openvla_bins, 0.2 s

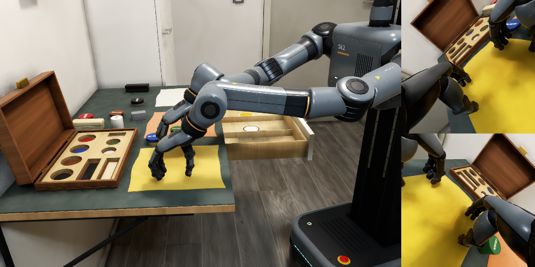R -71 30 1058, 5 91 42, -98 12 -15, 51, tips 17 13 124, 27 81 125, 6 81 125, -16 81 121. L -67 98 909, 4 91 41, 99 3 -17, 52, tips 17 -12 124, 27 -81 125, 6 -81 125, -16 -82 121. Base. Camera 1296, -4 -91 -41

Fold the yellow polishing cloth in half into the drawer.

129 137 132 128 128 128 137 128 128 128 128 128 128 128 128 128 128 128 128 128 137 132 128 128 128 138 128 128 128 128 128 128 128 128 128 128 128 128 128 128 128
